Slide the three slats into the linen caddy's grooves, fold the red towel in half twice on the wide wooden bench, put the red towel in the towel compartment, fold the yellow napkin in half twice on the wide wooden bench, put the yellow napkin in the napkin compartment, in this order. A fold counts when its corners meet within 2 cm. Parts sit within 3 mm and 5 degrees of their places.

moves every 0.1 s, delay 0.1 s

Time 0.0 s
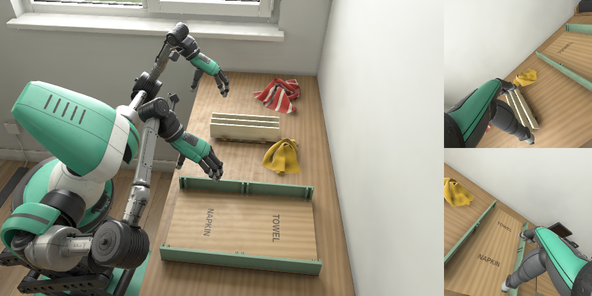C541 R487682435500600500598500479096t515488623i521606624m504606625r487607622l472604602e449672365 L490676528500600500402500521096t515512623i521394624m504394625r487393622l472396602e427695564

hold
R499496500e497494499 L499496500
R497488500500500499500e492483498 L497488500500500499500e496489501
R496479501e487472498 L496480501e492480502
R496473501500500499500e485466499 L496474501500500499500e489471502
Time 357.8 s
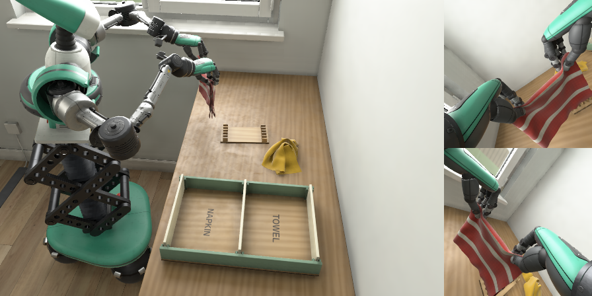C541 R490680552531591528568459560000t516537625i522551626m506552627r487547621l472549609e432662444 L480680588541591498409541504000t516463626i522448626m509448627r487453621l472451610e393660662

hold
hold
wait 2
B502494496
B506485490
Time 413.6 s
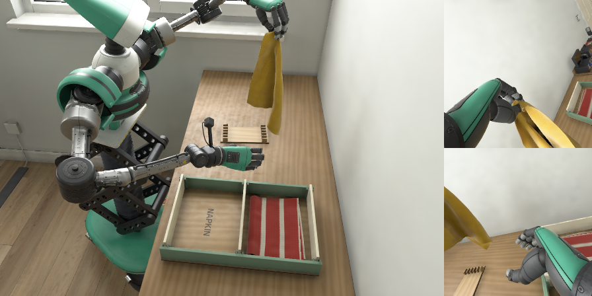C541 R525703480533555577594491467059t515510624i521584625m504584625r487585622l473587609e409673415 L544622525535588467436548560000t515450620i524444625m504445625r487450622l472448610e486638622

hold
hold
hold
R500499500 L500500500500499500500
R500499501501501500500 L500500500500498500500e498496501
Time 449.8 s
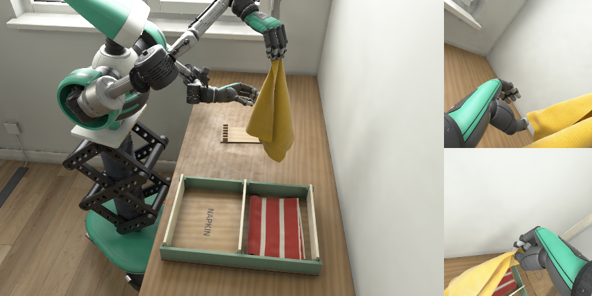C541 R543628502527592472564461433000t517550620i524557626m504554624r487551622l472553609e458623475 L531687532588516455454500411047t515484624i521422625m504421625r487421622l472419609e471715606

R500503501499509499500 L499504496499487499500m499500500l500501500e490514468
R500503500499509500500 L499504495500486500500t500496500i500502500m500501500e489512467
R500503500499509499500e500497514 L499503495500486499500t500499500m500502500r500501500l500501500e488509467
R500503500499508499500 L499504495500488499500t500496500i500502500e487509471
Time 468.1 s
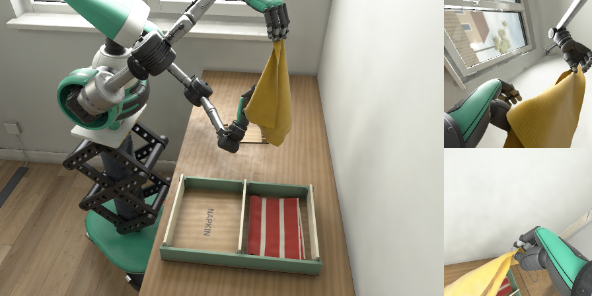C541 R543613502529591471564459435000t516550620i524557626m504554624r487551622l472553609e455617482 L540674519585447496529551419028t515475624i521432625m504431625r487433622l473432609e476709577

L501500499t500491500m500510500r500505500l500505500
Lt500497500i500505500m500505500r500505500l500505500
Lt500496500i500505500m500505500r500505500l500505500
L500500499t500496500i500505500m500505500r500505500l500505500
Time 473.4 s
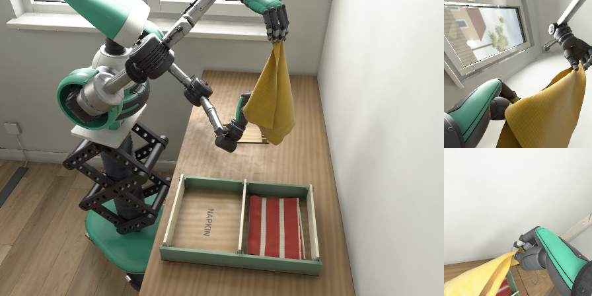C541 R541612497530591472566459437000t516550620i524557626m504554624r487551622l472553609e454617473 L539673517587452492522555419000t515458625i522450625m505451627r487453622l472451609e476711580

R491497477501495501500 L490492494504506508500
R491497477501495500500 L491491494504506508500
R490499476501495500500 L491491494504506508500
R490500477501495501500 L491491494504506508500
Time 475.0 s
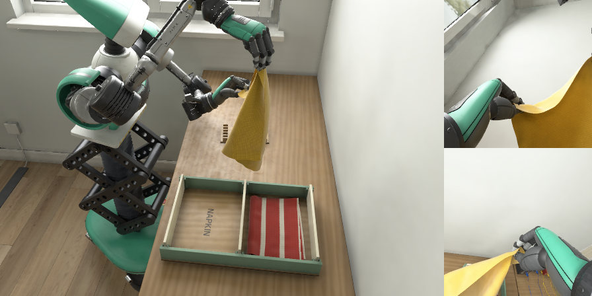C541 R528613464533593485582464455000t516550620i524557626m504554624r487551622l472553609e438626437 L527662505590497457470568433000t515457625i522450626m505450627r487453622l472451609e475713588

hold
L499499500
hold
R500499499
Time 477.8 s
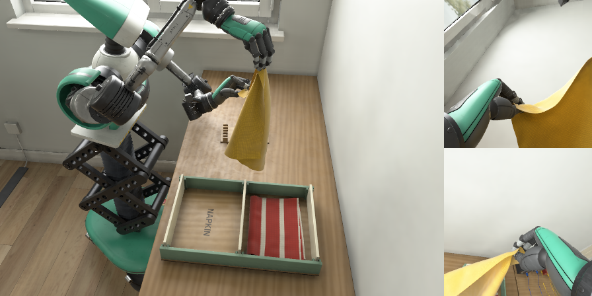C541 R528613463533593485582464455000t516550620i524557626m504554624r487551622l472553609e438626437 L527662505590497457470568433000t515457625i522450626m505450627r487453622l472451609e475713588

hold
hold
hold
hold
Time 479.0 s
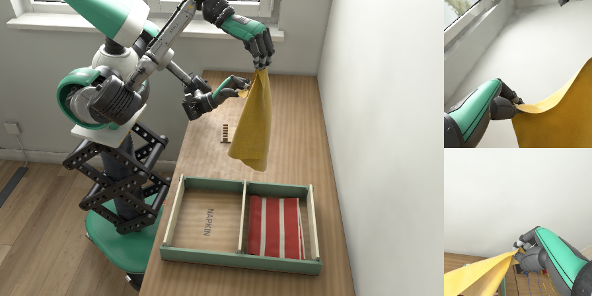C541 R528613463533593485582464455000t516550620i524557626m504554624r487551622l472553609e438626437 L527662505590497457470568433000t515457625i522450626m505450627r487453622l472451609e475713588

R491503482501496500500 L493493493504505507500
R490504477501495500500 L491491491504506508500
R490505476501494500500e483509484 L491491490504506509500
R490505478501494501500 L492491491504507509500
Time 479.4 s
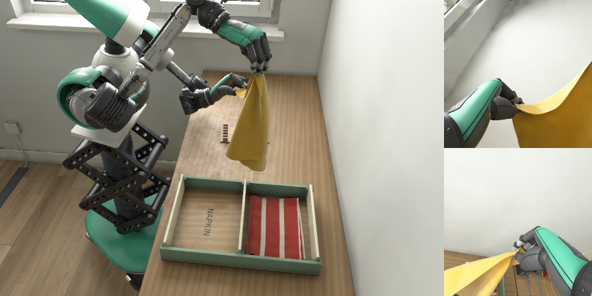C541 R525615456534593488584464459000t516550620i524557625m504554624r487551622l472553609e432630430 L524660502587508451459568439000t515456625i522450626m505450627r487453622l472451609e475713586

R491504480501495501500 L493492492505507508500t506457475e504496493
R491504481501495500500 L493491493504506508500
R490506479501495500500 L492492492504506508500
R490506478501495501500 L492493491504506508500
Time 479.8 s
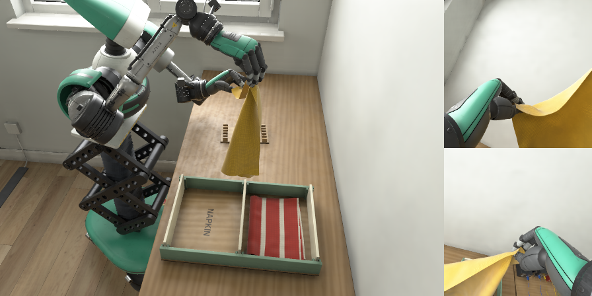C541 R521617447534594492587466466000t516550620i524557625m504554624r487551622l472553609e426635424 L521657498580522444445565448000t515456625i522450626m505450628r487454622l472451609e476711582

R491507480501495501500 L492492490504506509500
R491508481501495500500 L492492490504506509500
R491508480501495500500 L492493490504506508500
R491508480501495501500m501490495 L492493490504506508500e503490487
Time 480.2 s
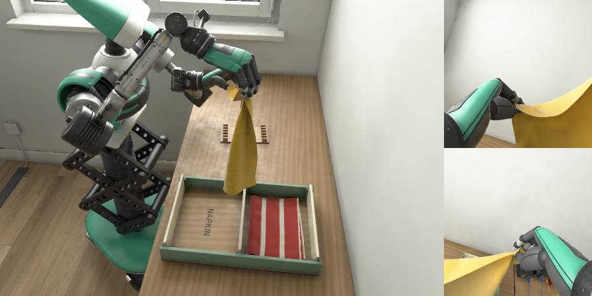C541 R517621438533594495590467472000t516551620i524557625m504555624r487551622l472553609e420640420 L517654493571535439433560457000t515456625i522450626m505450628r487453622l472451609e476709575

R491508480501495501500 L493493490504506508500e508485490
R491509480501495500500 L493493490504506508500e511481492
R491510481501495500500 L492494490504507509500e512479493
R490509482501495501500 L491493489504507509500e512478493
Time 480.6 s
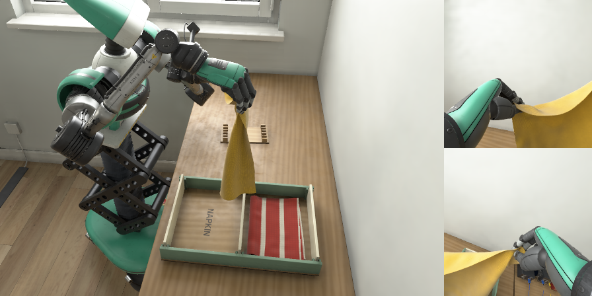C541 R513625429533594500592468479000t516551620i524557625m504555625r487551622l472553609e414644417 L513652488558548434421552468000t515456625i522450626m505449628r487454622l472451609e480701571

R490509482501495501500 L492493489505506508500e511478493
R490510482500495500500 L493493489505506508500e510478493
R491511482500495500500 L494494489504506509500e509478494
R492512482501495501500 L493494488504506509500e508478494
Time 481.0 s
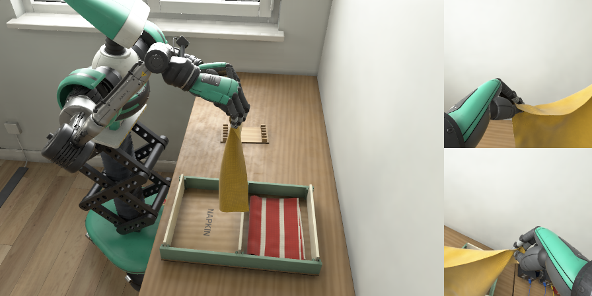C541 R509629422532595502594468485000t516551620i524556625m504555625r487551622l472553609e408648415 L510650483547558433413545478000t515455625i522450626m505449628r487454622l472451609e485692568

R492511482501495501500 L493494488504507509500e507478494
R491511482501495500500 L493494488504507508500e506478495
R490512482501495500500 L493494488504506508500e505477495
R490511482501495500500 L493494487504506509500e505477495
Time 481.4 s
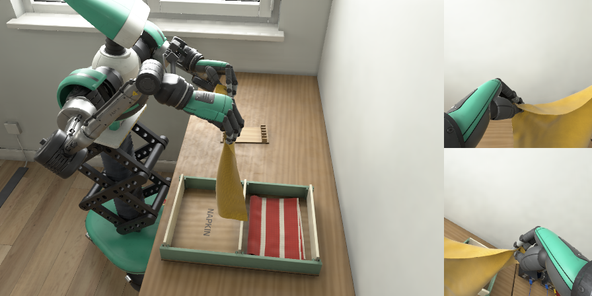C541 R505635413531595506595469493000t515551620i524556625m504555625r487551622l472553609e403651414 L506648477531568433406533490000t515455625i522449626m505449628r487454622l472451609e488682566

R491511483501496501500 L493495487504506509500e504478495
R493510486501496501500 L494495489503505507500
R494508490501497500500 L496495492502504505500e501486496
R496506494500498500500 L497497495502503503500
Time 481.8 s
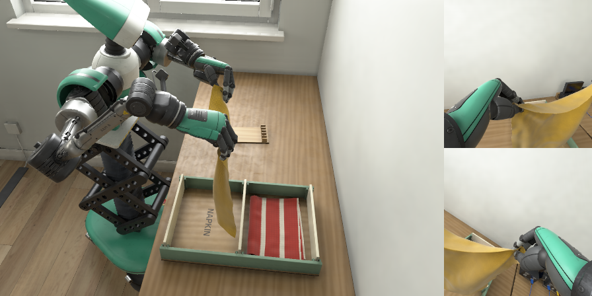C541 R503639407530595509595470498000t515551620i524556625m504555625r487551622l472553609e400653413 L503646473519573435403523497000t515455625i522449626m505449628r487454622l472451609e488674564

R497503496 L498498497501502502500e502491502
R499500498500499500500
hold
R500500501
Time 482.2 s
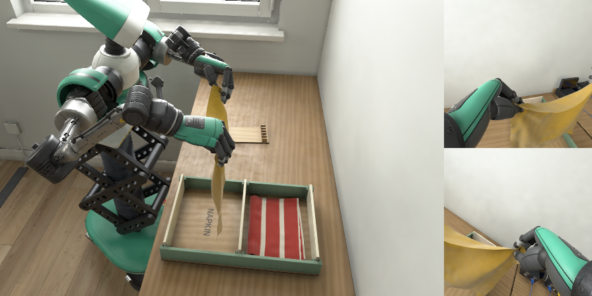C541 R502640406530595510595470500000t515551620i524556625m504555625r487551622l472553609e400653413 L502646471516575435402521500000t515455625i522449626m505449628r487454622l472451609e489672564

hold
hold
hold
hold
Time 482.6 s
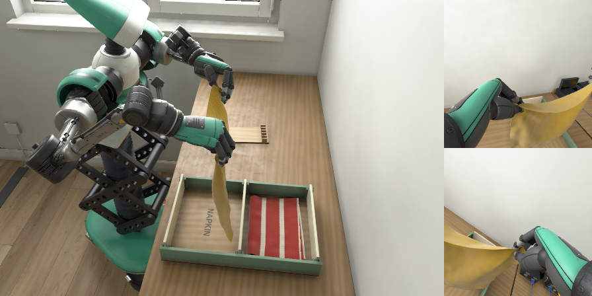C541 R502640406530595510595470500000t515551620i524556625m504555625r487551622l472553609e400653413 L502646471516575435402521500000t515455625i522449626m505449628r487454622l472451609e489672564

hold
hold
hold
hold
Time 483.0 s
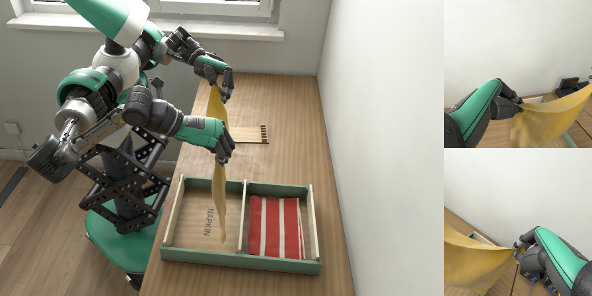C541 R502640406530595510595470500000t515551620i524556625m504555625r487551622l472553609e400653413 L502646471516575435402521500000t515455625i522449626m505449628r487454622l472451609e489672564

hold
hold
hold
hold
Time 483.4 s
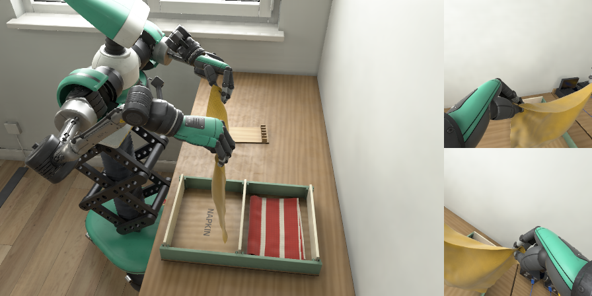C541 R502640406530595510595470500000t515551620i524556625m504555625r487551622l472553609e400653413 L502646471516575435402521500000t515455625i522449626m505449628r487454622l472451609e489672564

hold
hold
hold
hold
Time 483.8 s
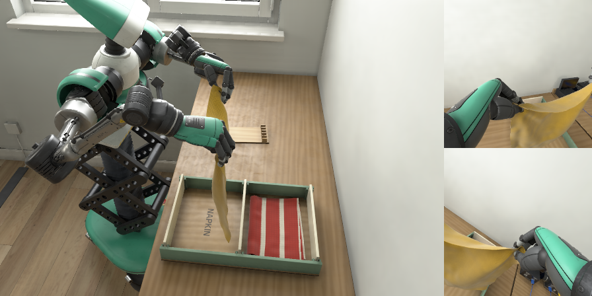C541 R502640406530595510595470500000t515551620i524556625m504555625r487551622l472553609e400653413 L502646471516575435402521500000t515455625i522449626m505449628r487454622l472451609e489672564

hold
hold
hold
hold
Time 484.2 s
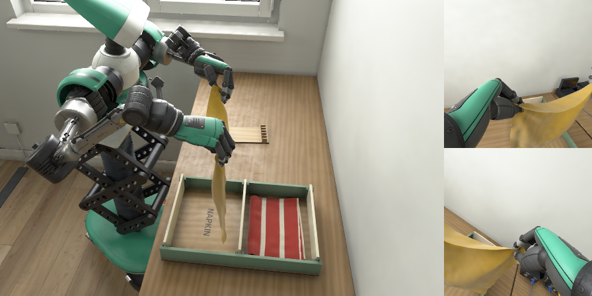C541 R502640406530595510595470500000t515551620i524556625m504555625r487551622l472553609e400653413 L502646471516575435402521500000t515455625i522449626m505449628r487454622l472451609e489672564

hold
hold
hold
hold
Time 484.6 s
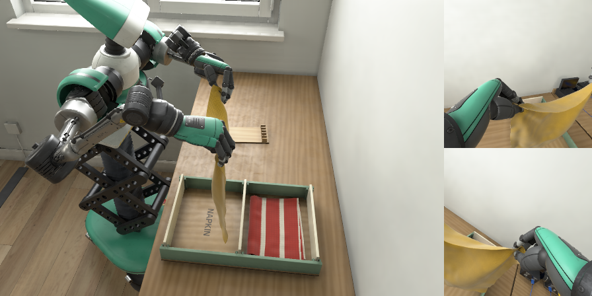C541 R502640406530595510595470500000t515551620i524556625m504555625r487551622l472553609e400653413 L502646471516575435402521500000t515455625i522449626m505449628r487454622l472451609e489672564

hold
hold
hold
B499499503
B498498509
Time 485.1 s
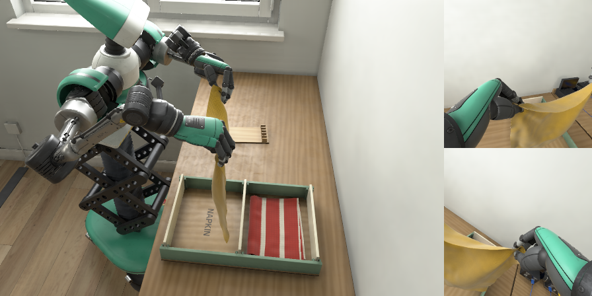C541 R502640406530595510595470500000t515551620i524556625m504555625r487551622l472553609e400653413 L503646472516575435402521500000t515455625i522449626m505449628r487454622l472451609e489672564

B497496516
B495495523
B494493530
B493491537
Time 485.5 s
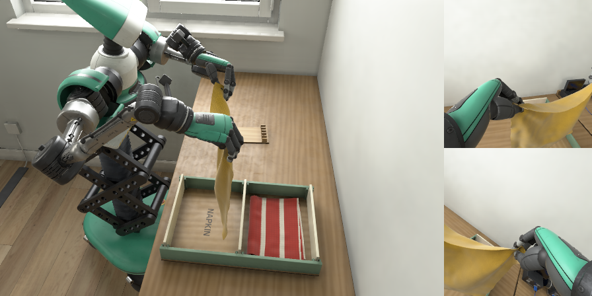C541 R508640412529595512595470506000t515551620i524556625m504555625r487551622l472553609e406653412 L505646477520575437402521493000t515455625i522449626m505449628r487454622l472451609e485672569

B491489543
B490488549
B489487555
Rt505526483 B488486560
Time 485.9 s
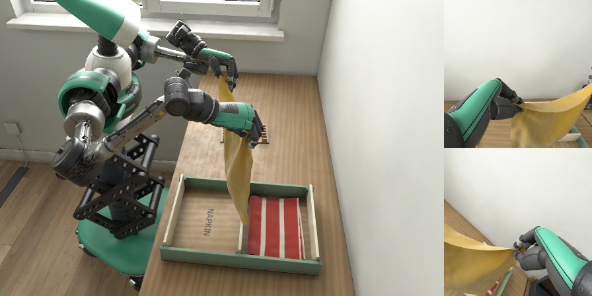C541 R521640425527595516593470520000t515551620i524556625m504555625r487551622l472553609e420653411 L508646489529575440404521479000t515455625i522449626m505450628r487454622l472451609e475672577

B487484565
B487483569
B486482573
B485481576
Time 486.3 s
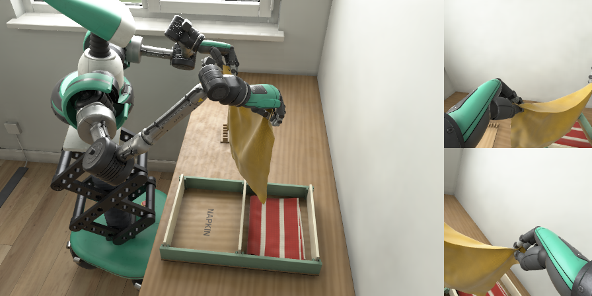C541 R537640451522595522586470541000t515551620i524556625m504555625r487551622l472553609e440653412 L510646510542575449412521457000t515455625i522449626m505450627r487453622l472451609e459672587

B485480580
B485480582
B484480583
B484479584
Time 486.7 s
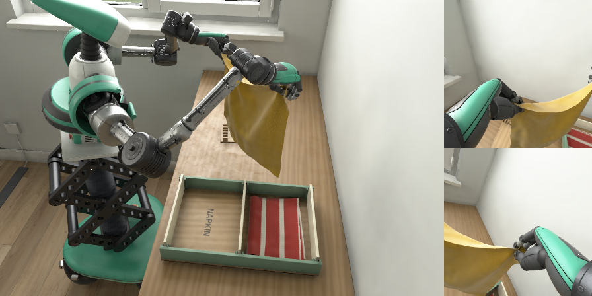C541 R547640477517595526575470559000t515552620i524556625m504555625r487551622l472553609e462653420 L507646529552575459423521439000t516455625i522449626m505451627r487453622l472451609e438672593

B484479584
Ri495479490 B484479584
B484479583
B484480582
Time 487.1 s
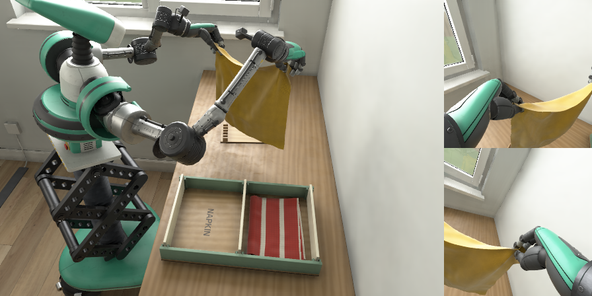C541 R550640513509595530555470578000t515552620i524556625m504555625r487551622l472553609e483653433 L497646552562575475443521420000t516455625i522449626m505451627r487453622l472451609e416672595

B484481580
B485481577
B486481574
B487483571
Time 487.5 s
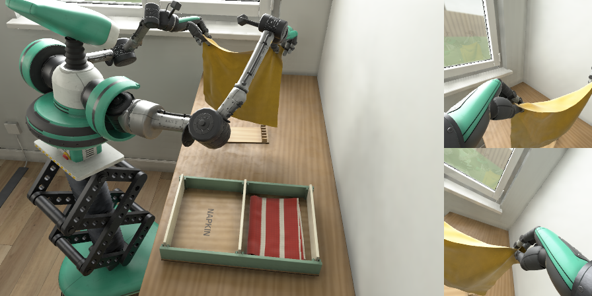C541 R545640543502595531536470588000t514552620i524556625m504556625r487551622l472553609e498653449 L484646568566575490463521409000t516455625i522449626m505452627r487453622l472451609e395672591

B487484566
B488485561
B489486556
B490488551
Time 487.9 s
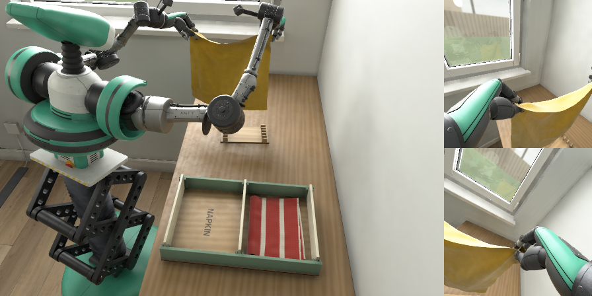C541 R537640562497595531521470593000t514552620i524556625m504556625r487551622l472553609e508653464 L473646577567575501478521405000t516456625i522449626m505452627r487453622l472451609e380672585

B491489545
B492491538
B493493531
B495494525
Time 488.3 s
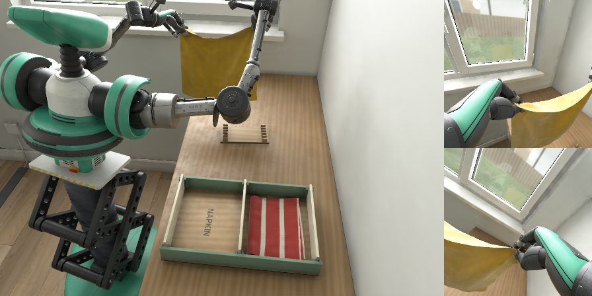C541 R529640576493595531509470595000t514552620i524555625m504556625r487551622l472553609e512653475 L464646583566575510491521403000t516456625i522449626m505452626r487454622l472451609e371672579

B497495518
B498497511
hold
hold
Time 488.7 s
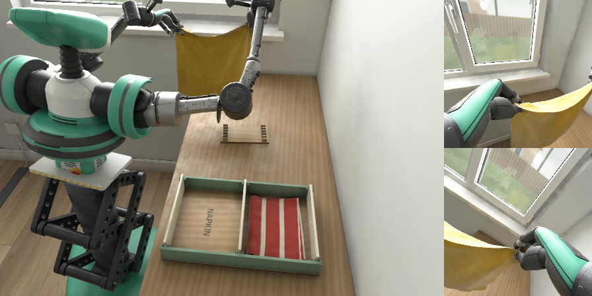C541 R527640579492595530507470595000t514552620i524555625m504556625r487551622l472553609e513653478 L462646584566575511493521402000t516456625i522449626m505452626r487454622l472451609e368672577

hold
hold
hold
hold
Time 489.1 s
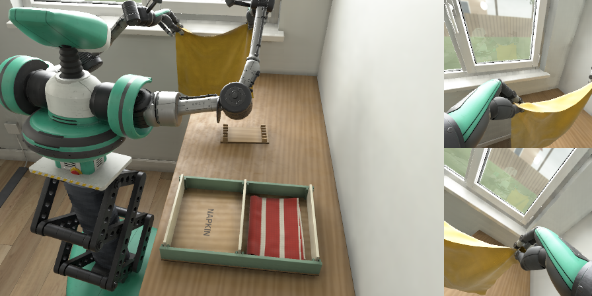C541 R527640579492595530507470595000t514552620i524555625m504556625r487551622l472553609e513653478 L462646584566575511493521402000t516456625i522449626m505452626r487454622l472451609e368672577

hold
hold
hold
hold
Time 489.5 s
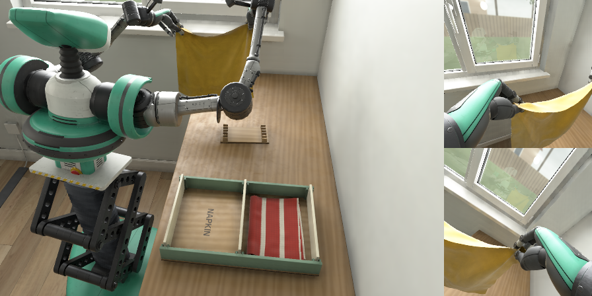C541 R527640579492595530507470595000t514552620i524555625m504556625r487551622l472553609e513653478 L462646584566575511493521402000t516456625i522449626m505452626r487454622l472451609e368672577

hold
hold
hold
hold
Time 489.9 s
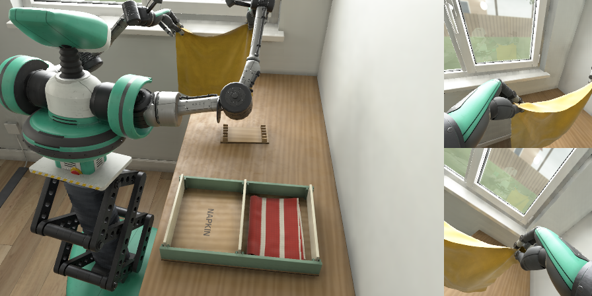C541 R527640579492595530507470595000t514552620i524555625m504556625r487551622l472553609e513653478 L462646584566575511493521402000t516456625i522449626m505452626r487454622l472451609e368672577

hold
hold
hold
hold
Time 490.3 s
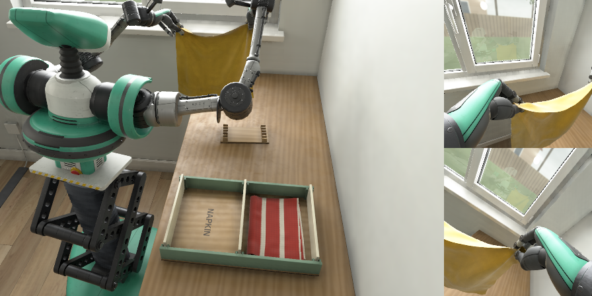C541 R527640579492595530507470595000t514552620i524555625m504556625r487551622l472553609e513653478 L462646584566575511493521402000t516456625i522449626m505452626r487454622l472451609e368672577

hold
hold
hold
hold
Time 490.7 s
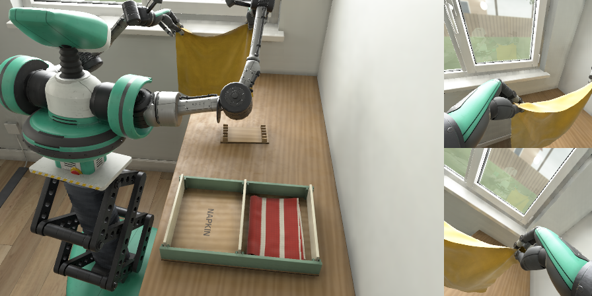C541 R527640579492595530507470595000t514552620i524555625m504556625r487551622l472553609e513653478 L462646584566575511493521402000t516456625i522449626m505452626r487454622l472451609e368672577

hold
R500501499 L500501500
R500502498 L501503499e496497503
R501505497 L501506498e493496504
R501507497500501500500 L501508498499501500500e493497504
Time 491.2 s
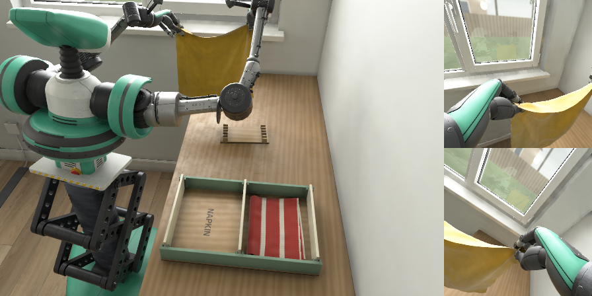C541 R528642578492595530507470595000t514552620i524555625m504556625r487551622l472553609e513654477 L462648584566574511493521402000t516456625i522449626m505452626r487454622l472451609e367671578

R503510495 L502512497e492498504
R505513493499501500500 L503516496499501500500e490497505
R505513493499501500500 L503516495500502500500e490496505
R505514493499501500500 L502517496e490496505
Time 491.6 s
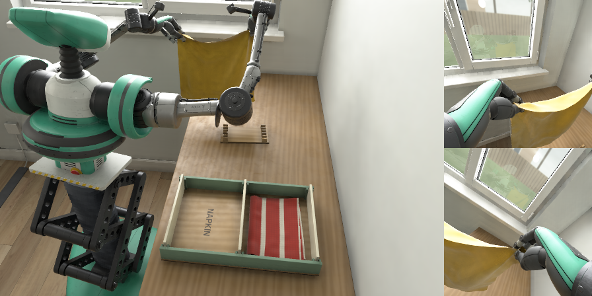C541 R530648576493595530508471595000t514552620i524555625m504556625r487551622l472553609e513656473 L464655582566575509491520402000t516456625i522449626m505452626r487454622l472451609e363670580

R505513493499501500500 L502516496499501501500
R504512494499501500500 L502515495
R504514494499502500500 L502516496499502500500
R504515494 L502516497499502500500
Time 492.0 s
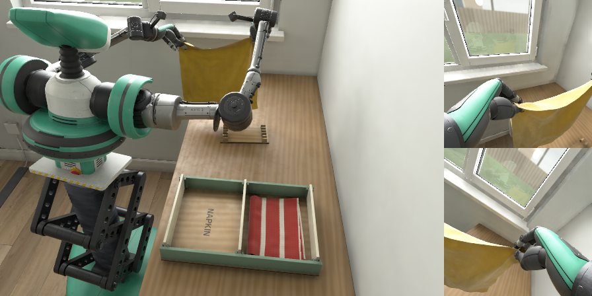C541 R531653573493596529510472595000t514552620i524555625m504556625r487551622l472553609e512657468 L465661581566575507489519402000t516455625i522449626m505452626r487454622l472451609e361672580

R503516496 L502517499
R502516498499500500500 L501517500499500500500
R501517499 L500517500498500500500e495507501
R500517500499501500500 L500517501498500500500
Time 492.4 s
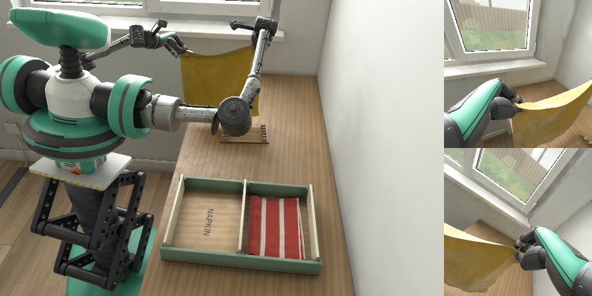C541 R533660572493596528511473596000t514552620i524555625m504556625r487551622l472553609e512659465 L465669580566575505488517402000t516455625i522449626m505452626r487454622l472451609e360676580

R500516501498501501500 L501516502
R501516503 L501516504498500501500
R501514507499499500500 L501515508
R501512510499500500500 L501513512499500500500
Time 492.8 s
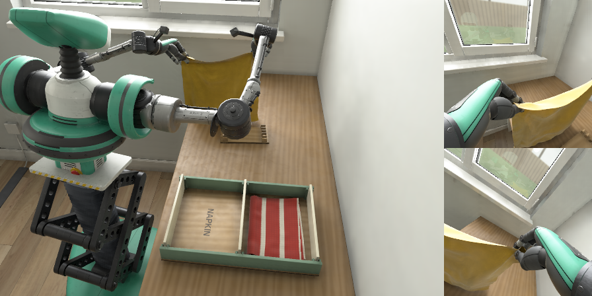C541 R533668574493596525511475596000t514552619i524555625m504556625r487551622l472553609e512660464 L466676583565576503488514402000t516455625i522449626m505452626r487454622l472451609e358680580

R501510514498500500500 L501511514499500500500
R501510515 L501509514498500500500
R502509516499500500500 L501509514
R502508516 L501508514
